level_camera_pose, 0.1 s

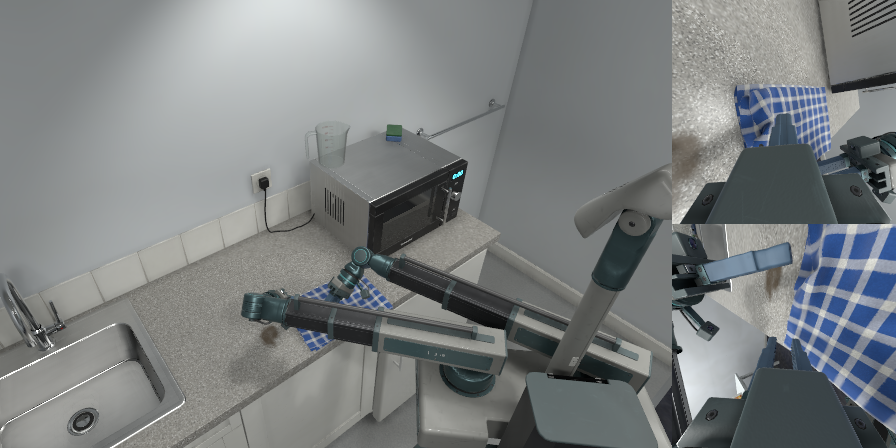R -48 1128 939, -59 64 -50, 51 77 39, 22. L -126 1125 1013, 43 62 66, 59 -74 33, 0. Camera 2107, 0 62 78, 100 0 0
R488782485441564450551577539022 L469781503543562566559426533000

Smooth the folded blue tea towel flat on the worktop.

R490785489445570454555572542000 L475784502545568558560429537000
